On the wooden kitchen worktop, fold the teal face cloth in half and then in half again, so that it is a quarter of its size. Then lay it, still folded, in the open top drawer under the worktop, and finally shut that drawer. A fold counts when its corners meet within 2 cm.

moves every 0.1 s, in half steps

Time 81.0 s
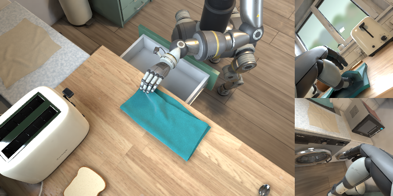C564 R460645485500600500400500492081t513490603i518589604m503589605r489590602l476588586e489601567 L490687351451559436536581547027t513480605i518440605m503440605r489441602l477438592e596685411

L503504503t500497500i500503500m500502500r500502500l500502500
L502506504t500497500i500505500m500504500r500504500l500503500
L502504504m500504500r500504500l500504500
L502504501t500498500i500505500m500504500r500505500l500505500
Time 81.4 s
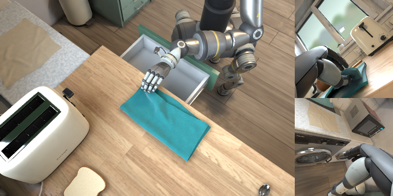C564 R460645485500600500400500492081t513490603i518589604m503589605r489590602l476588586e489601567 L490688352451559436536581547017t513475604i518446605m503444605r489446602l477443592e597685412

L502504501t500497500i500505500m500504500r500505500l500505500
L503506503t500496500i500505500m500504500r500505500l500505500
Li500505500m500504500r500505500l500505500
L502504501t500496500i500505500m500504500r500505500l500505500
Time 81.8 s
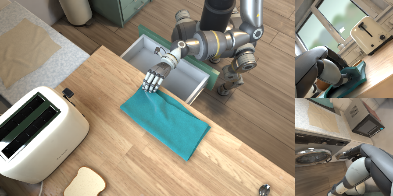C564 R460645485500600500400500492081t513490603i518589604m503589605r489590602l476588586e489601567 L491689353451559436536581547008t513471604i518451605m503449605r489452602l477450592e597686413

Lt500496500i500505500m500504500r500505500l500505500
Lt500496500i500506500m500504500r500505500l500505500
Lt500496500i500506499m500505500r500506500l500505500
Lt500495500i500507498m500505500r500505500l500506500
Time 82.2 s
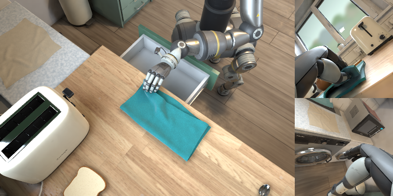C564 R460645485500600500400499492081t513490603i518589604m503589605r489590602l476588586e489601567 L491690353451559436536581547002t513469605i518456606m503454605r489458602l477456592e597686413

Lt500493500m500505500
Lt500492499m500505500
Lt500497499i499502499m500505500
Lt501483494i498508497m501504498
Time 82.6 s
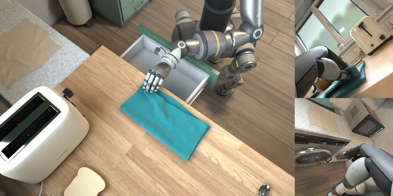C564 R460645485500600500400499492081t513490603i518589604m503589605r489590602l476588586e489601567 L491690353451559436536581547000t512468606i518456606m503458606r489461602l477460592e597686413

Lt504466484i498518492m501508495
Lt508453470i497526486m501512492
Lt508453468i498527485m501513492
hold
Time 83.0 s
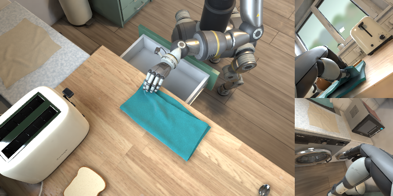C564 R460645485500600500400499492081t513490603i518589604m503589605r489590602l476588586e489601567 L491690353451559436536581547000t512465605i518456606m504457606r489461602l477460592e597686413

Lt508455468
hold
L500498500
L500494500
L498488499
L498486499
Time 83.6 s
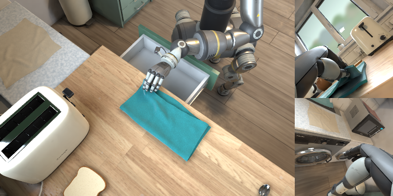C564 R460645485500600500400499492081t513490603i518589604m503589605r489590602l476588586e489601567 L491689353451559436536581547000t512465605i518456606m504457606r489461602l477460592e597685412

L498482499
L497480497e500492484
L497478495e499490483
L497478495e497490485
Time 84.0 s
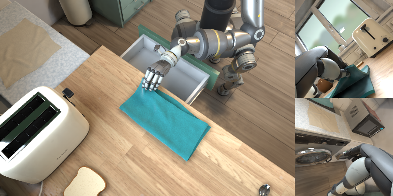C564 R460645485500600500400500492081t513490603i518589604m503589605r489590602l476588586e489601567 L490684352451559436536581547000t512465605i518456606m504457606r489461602l477460592e597684410

L497478497e499492486
L497478497e499492486
L498480496e499492489
L500480497e499494489
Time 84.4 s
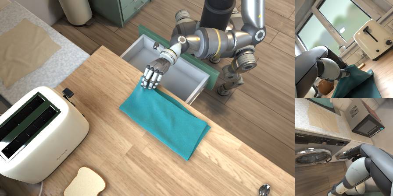C564 R460645485500600500400500492081t513490603i518589604m503589605r489590602l476588586e489601567 L489680351451559436536581547000t512465605i518456606m504457606r489461602l477460592e597682407

L500484497e498494490
L498488499e499494492
L498490499e498496496
Le498500499
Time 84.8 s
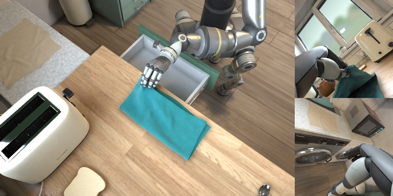C564 R460645485500600500400499492081t513490603i518589604m503589605r489590602l476588586e489601567 L489677351451559436536581547000t512465605i518456606m504457606r489461602l477460592e597681405

hold
hold
hold
L500502503
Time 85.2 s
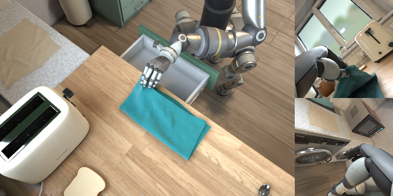C564 R460645485500600500400500492081t513490603i518589604m503589605r489590602l476588586e489601567 L489677351451559436536581547000t512465605i518456606m504457606r489461602l477460592e597681405

L500506506
L501510508
L502512510
L505512509
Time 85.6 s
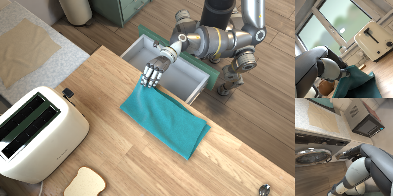C564 R460645485500600500400499492081t513490603i518589604m503589605r489590602l476588586e489601567 L490678352451559436536581547000t512465605i518456606m504457606r489461602l477460592e597682407

L505514509
L502516510
L502518510e502506510
L502516507e502504510
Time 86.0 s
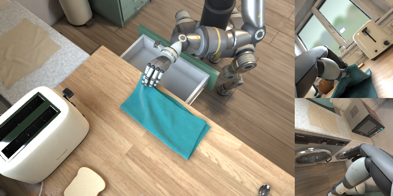C564 R460645485500600500400500492081t513490603i518589604m503589605r489590602l476588586e489601567 L490682354451559436536581547000t512465605i518456606m504457606r489461602l477460592e598684410

L503518505e503506513
L502518507e501506511
L503518505e501506511
L502518504e501506511
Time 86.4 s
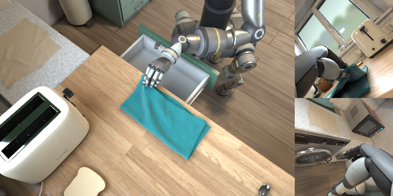C564 R460645485500600500400500492081t513490603i518589604m503589605r489590602l476588586e489601567 L491685355451559436536581547000t512465605i518456606m504457606r489461602l477460592e598685412

L502518504e499506510
L500516503e498506509
L499514502e498504509
L502512501e499504507
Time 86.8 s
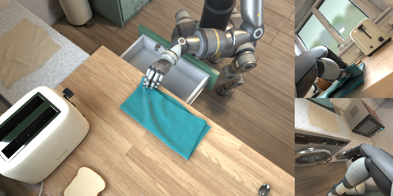C564 R460645485500600500400500492081t513490603i518589604m503589605r489590602l476588586e489601567 L491689356451559436536581547000t512465605i518456606m504457606r489461602l477460592e598686414

L502510501e500502506
Le500502503
L500502500
hold
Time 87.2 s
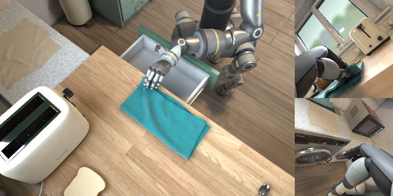C564 R460645485500600500400500492081t513490603i518589604m503589605r489590602l476588586e489601567 L491690356451559436536581547000t512465605i518456606m504457606r489461602l477460592e598687415

hold
L501502498
L503504497
L504504498t505465479i498520490m500509494r500498500l500498500
L503502497t502482493i499510496m499504497r500497500l500496500
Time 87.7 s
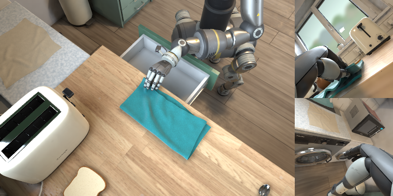C564 R460645485500600500400499492081t513490603i518589604m503589605r489590602l476588586e489601567 L492691356451559436536581547000t512465605i518456606m504457606r489461602l477460592e598687415

L498494496t500501499i500498499m499497499r500493500l500493500
L495488493t500500499i500501499m499500499r500496500l499496500
L495486493t500503499i499498499m500497500r500495500l500495500
L497490495t501501499i499501499m501500500r500498500l500498500
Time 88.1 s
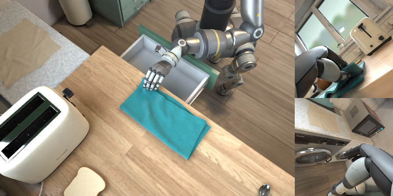C564 R460645485500600500400499492081t513490603i518589604m503589605r489590602l476588586e489601567 L491690355451559436536581547000t512467605i518454606m503455605r489456602l477454592e598686414

L495492496t501504499i499497499m501496500r500496500l500495500
L495492496t501508499i500493499m500494500r500493500l500494500
L500494500t501511499i500488499m500491500r500491500l500494500
L506498508t500511500i500489500m500489500r500489500l499489500
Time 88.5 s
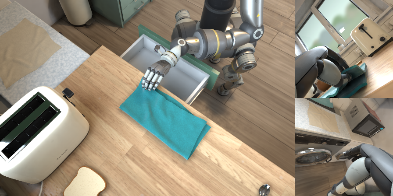C564 R460645485500600500400500492081t513490603i518589604m503589605r489590602l476588586e489601567 L490687354451559436536581547013t513474604i517448604m503449605r489448602l477447592e597685413

L511500512t500509501i500491501m500490500r500490500l500489500
L511500512t500505501
L511500512m500497500e512498505
L513502513e513498506
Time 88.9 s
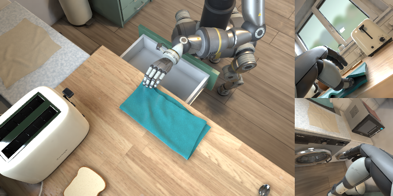C564 R460645485500600500400500492081t513490603i518589604m503589605r489590602l476588586e489601567 L493688357451559436536581547031t513483604i517439605m504439605r489439602l477437592e600686414

L514502514e514500509
L514502514e514500512
L514500509e514500509
L515496507e513498506
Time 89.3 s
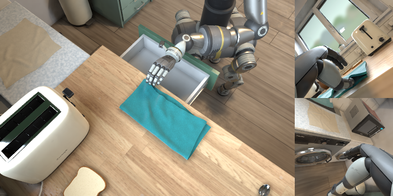C564 R460645485500600500400499492081t513490603i518589604m503589605r489590602l476588586e489601567 L495688359451559436536581547031t513483604i517439605m504439605r489438602l477437592e603685416

L513494506e514496502
L512490505e511494499
L510486503e510494498
L510486503e510494498
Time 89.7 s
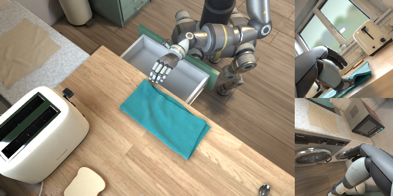C564 R460645485499600500400499492081t513490603i518589604m503589605r489590602l476588586e489601567 L498686360451559436536581547031t513483604i517439605m504439605r489438602l477437592e606684416

L509488502e508496496
L507490501e507496495
Le504498498
hold
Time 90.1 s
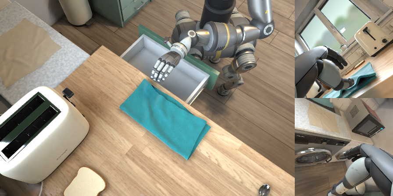C564 R460645485500600500400500492081t513490603i518589604m503589605r489590602l476588586e489601567 L500684361451559436536581547031t513483604i517439605m504439605r489438602l477437592e608684416

hold
hold
L502496491503500497500
L507492482508500494500t500501500i500499500m500499500r500499500l500499500
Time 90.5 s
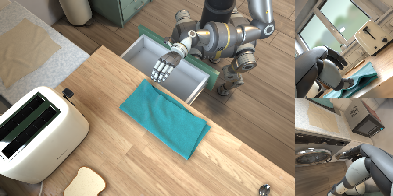C564 R460645485500600500400500492081t513490603i518589604m503589605r489590602l476588586e489601567 L500684360452560436536580547031t513483604i517439605m504439605r489438602l477437592e608683415

L511492475511500491500
L509492474512500489500i500499500m500499500l500499500
L509492471513500490500t500502500i500498500m500498500r500498500l500498500
L510492466515502489500e512454448
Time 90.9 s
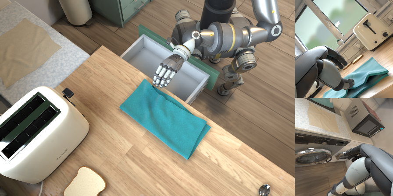C564 R460645485500600500400500492081t513490603i518589604m503589605r489590602l476588586e489601567 L502682354456570443542572555034t513484604i517437605m504437605r489437602l477435592e609677406

L512494463516502487500t500503500i500498500m500497500r500497500l500497500e513446443
L511494462517502486500t500502500m500499500r500499500l500499500
L512496461520500485500t500503500i500497500m500497500r500497500l500497500
L511494459520500485500t500501500i500499500m500499500r500499500l500499500
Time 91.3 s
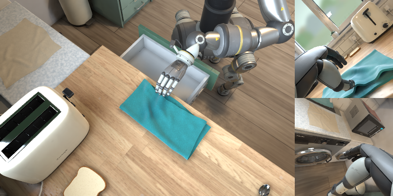C564 R460645485500600500400500492081t513490603i518589604m503589605r489590602l476588586e489601567 L505681346464581453550559563040t513487604i517435605m503434605r489434602l477432592e611665395

L513496456518502484500t500503500i500497500m500497500r500497500l500497500
L514496455520502483500t500501500i500499500m500499500r500499500l500499500
L513498453521502484500t500504500i500497500m500497500r501497500l500497500
L511498452521502484500t500501500i500499500m500499500r501499500l500499500
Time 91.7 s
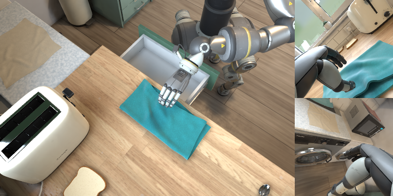C564 R460645485500600500400499492081t513490603i518589604m503589605r489590602l476588586e489601567 L508681336473590467557543570044t512489604i518432605m503432605r489432602l477429592e611653386

L512502448521500484500t500504500i500496500m500497500r500496500l500497500e488436461
L514502446520500483500t500501500i500499500m500499500r500499500l500499500e484438463
L515504448520500483500t500504500i500496500m500496500r500496500l500497500
L514506452520502483500t500501500i500499500m500499500r500499500l500499500
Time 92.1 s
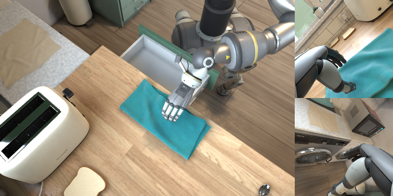C564 R460646485500600500400500492081t513490603i518589604m503589605r489590602l476588586e489602567 L512682326485597481562524575050t512492604i518429605m503429605r490429602l477426592e608641378

L510506456520502485500t500503500i500497500m500497500r500497500l500499500
L511510462517500486500t500501500i500499500m500499500r500499500l500499500
L508512472516500487500t500503500i500497500m500497500r500497500l500498499
L505516481512500489500
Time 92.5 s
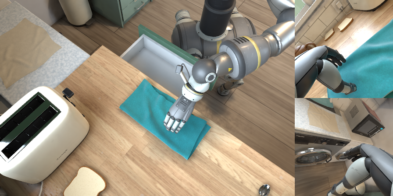C564 R460645485500600500400499492081t513490603i518589604m503589605r489590602l476588586e489602567 L514684319495600494564508576055t512494604i518427605m503427605r490426602l477425592e603634374

L503520487509500492500l500499500
L502526491507500495500
L500530494
L498526496501500498500e488490495
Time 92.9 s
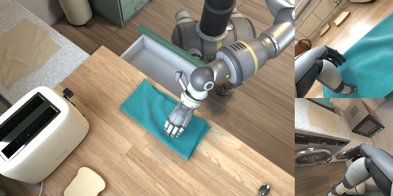C564 R460645485500600500400500492081t513490603i518589604m503589605r489590602l476588586e489602567 L514690317498600498564503577057t512495604i518426605m503426605r490425602l477424591e599632373

L500516497501500498500
hold
hold
hold
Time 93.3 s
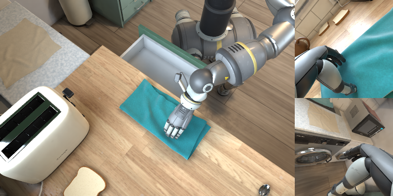C564 R460646485500600500400500492081t513490603i518589604m503589605r489590602l476588586e490601567 L514691317499600498564502577057t512495604i518426605m503426605r490425602l477424591e598631372

L503504505
L509508508500498500500
L508508509500496500500
L505504507500494500500
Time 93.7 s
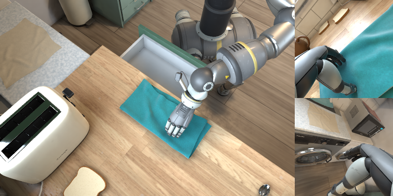C564 R460645485500600500400499492081t513490603i518589604m503589605r489590602l476588586e490601567 L515692319499600498563503578057t512495604i518426605m503426605r490425602l477424591e599632373

L506502508501494498500
L508500509503494500500t501501500
L508502509500494500500
L508502509500494500500
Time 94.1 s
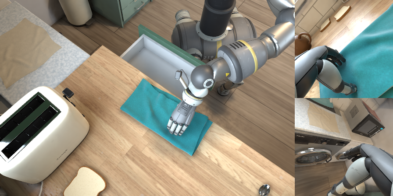C564 R460645485500600500400499492081t513490603i518589604m503589605r489590602l476588586e490601567 L517692320499600498559502581057t513495604i518426605m503426605r490425602l477424591e601633373

L507502511500494500500
L508502509500492500500
L508500509500492500500
L508500509500492500500
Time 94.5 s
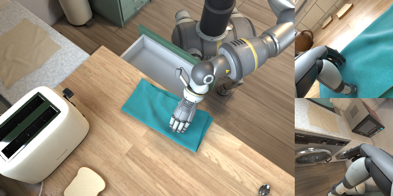C564 R460645485500600500400500492081t513490603i518589604m503589605r489590602l476588586e490601567 L518692322499600498555502584057t513495604i518426605m503426605r490425602l477424591e603635374

L507500511500494500500
L507500511500494500500t500502500
L506502508500494500500
L505502507500494500500
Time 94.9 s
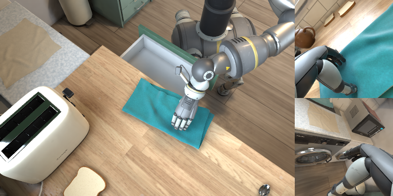C564 R460645485500600500400499492081t513490603i518589604m503589605r489590602l476588586e490601567 L520692324499600498551502586057t513496605i518426605m503426605r490425602l477424591e605636375

L504502508500494500500
L504502508500494500500
L504502508
L505502507500496500500
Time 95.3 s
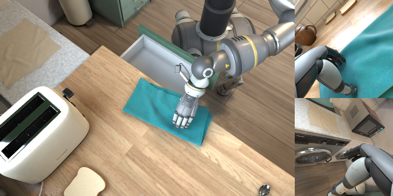C564 R460645485500600500400499492081t513490603i518589604m503589605r489590602l476588586e490601567 L521692326499600498548502588057t513496605i518426605m503426605r490425602l477424591e606637376

hold
hold
hold
hold
L500480500497500500500e506494500
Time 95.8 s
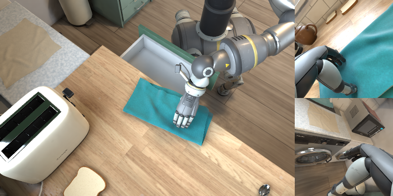C564 R460645485499600500400499492081t513490603i518589604m503589605r489590602l476588586e490601567 L521692326499600498547502588057t513496605i518426605m503426605r490425602l477424591e606637376

L500460503495500503500e513494503
L500454503491500505500t499500500
L503460503489500507500t500499500
L505472504489498507500
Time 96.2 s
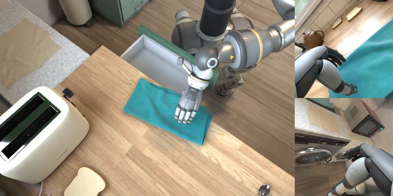C564 R461645485499600500400499492081t513490603i518589604m503589605r489590602l476588586e490601567 L521684327496600492546509588058t512496604i518426605m503426605r490425602l477424591e609637377

L500478506486496507500
L504482511485494508500
L510484513485492508500r500501500
L513486516485488511500t500499500i500501500m500501500
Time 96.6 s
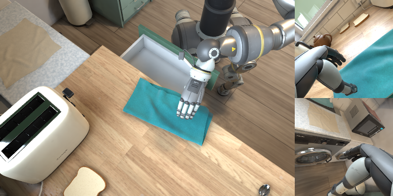C564 R460645485499600500400499492081t513490603i518589604m503589605r489590602l476588586e490601567 L522679329490597480541522589057t513496604i518426605m503426605r490426602l477424591e613641380

L511488517484486513500l500501500
L515490520483482514500t500495500i500502500
L517490520482480516500t500499500i500501500m500501500e518528523
L519490521482478519500l499498499e516530524
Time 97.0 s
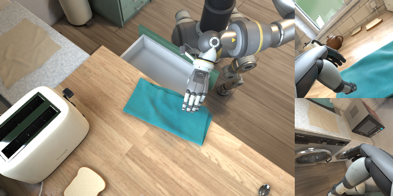C564 R460645485499600500400499492081t513490603i518589604m503589605r489590602l476588586e490601567 L525677332483593468527536589053t513493604i518427605m503427605r490426602l478428592e617647385

L518490523483478520500t500501500m500501500r500501500l499498499e514534527
L516490524482478521500e511540530
L519494524484476523500t500499500e508540530
L518498523486476522500i500501500l499497499
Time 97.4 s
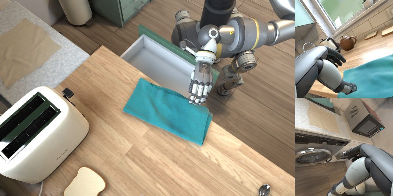C564 R460645485499600500400499492081t513490603i518589604m503589605r489590602l476588586e489601567 L529675337475584451502551586054t513494604i518427605m503427605r490427602l478429593e619655391

L516498521488478524500
L516500518489480522500
L514502517491480524500
L511504515491480524500e494534526
